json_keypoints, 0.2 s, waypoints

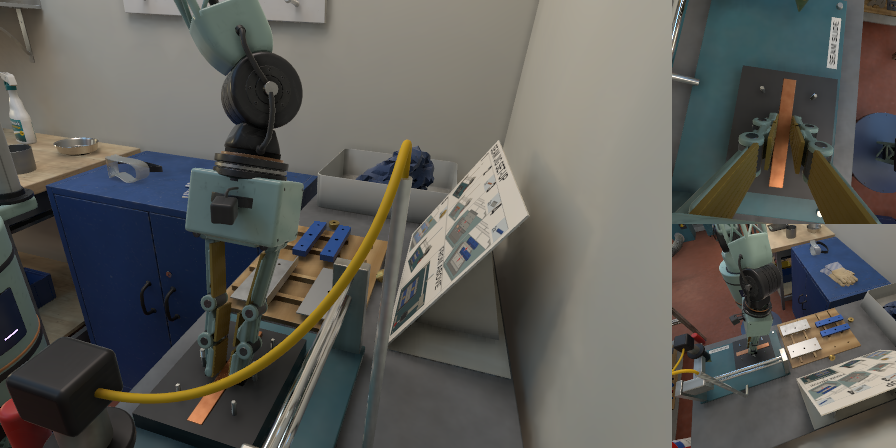R 676 -39 50, 0 -34 -94, -100 -1 0, 19. Camera 899 -373 439, -23 87 -44, 96 28 5
{"arm": {"points": [676.1, 1.8, 162.8, 695.6, -39.2, 50.1, 656.5, -39.4, 50.1]}}

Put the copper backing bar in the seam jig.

{"arm": {"points": [675.8, 1.0, 162.9, 686.0, -40.2, 50.2, 666.0, -40.3, 50.2]}}
